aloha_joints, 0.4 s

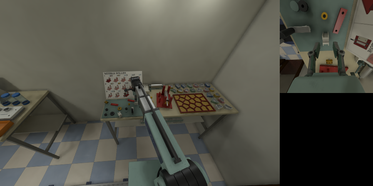R joints -14 92 104 94 0 -92 105, 687 163 85, 0 0 -100, 100 -1 0, 40. Torso joints 605. Base. Camera 37 165 791, 72 -5 -69, -6 -100 0
[-0.252, 1.609, 0.104, 0.094, -0.003, -1.612, 1.831, 0.42, 0.605, 0.000, 0.000, 0.000]

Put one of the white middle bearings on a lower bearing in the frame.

[-0.252, 1.592, 0.103, 0.093, -0.001, -1.594, 1.831, 0.42, 0.605, 0.000, 0.000, 0.000]
